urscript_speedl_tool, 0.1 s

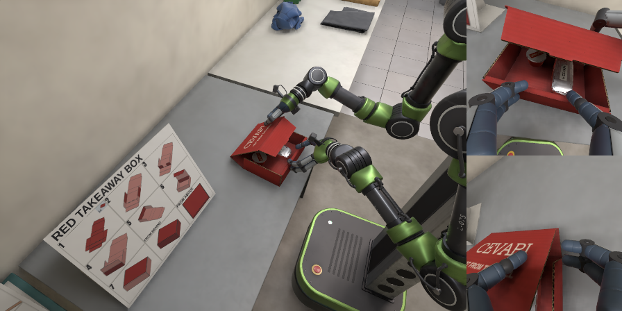R 132 776 830, -62 79 -4, 40 36 84, 47, tips 0 -33 130, 12 32 131, -12 32 130. L 219 773 653, -66 66 36, 40 -9 91, 66, tips 0 44 145, 12 -33 145, -12 -47 147. Base. Camera 847, 0 76 65, 100 0 0

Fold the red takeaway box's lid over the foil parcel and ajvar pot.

speedl(in_tool([0.000, 0.000, 0.000, 0.00, 0.00, 0.00]), a=5) # right
rq_move(160) # right
set_thumb([0.000, 0.000, 0.000]) # right
set_index([0.000, 0.000, 0.000]) # right
set_middle([0.000, 0.000, 0.000]) # right
speedl(in_tool([0.000, 0.000, 0.000, 0.00, 0.00, 0.00]), a=5) # left
rq_move(98) # left
set_thumb([0.000, 0.000, 0.000]) # left
set_index([0.000, 0.000, 0.000]) # left
set_middle([0.000, 0.000, 0.000]) # left
set_base([0.000, 0.000, 0.00])
